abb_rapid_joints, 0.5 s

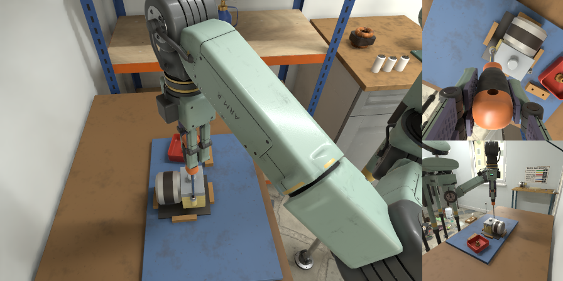R joints -39 113 64 93 64 113 95, 667 -99 249, 0 0 -100, 35 -94 0, 31. Torso joints 618. Camera 711 239 632, -16 -67 -73, -97 23 0
MoveAbsJ [-39.3,113.1,64.0,92.9,63.5,112.6,95.2], vmax, fine, tool0;
g_MoveTo 31.1;
Set_torso [618.3];

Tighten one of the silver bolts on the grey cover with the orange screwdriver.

MoveAbsJ [-39.3,111.8,63.0,93.3,64.7,113.7,138.1], vmax, fine, tool0;
g_MoveTo 20.0;
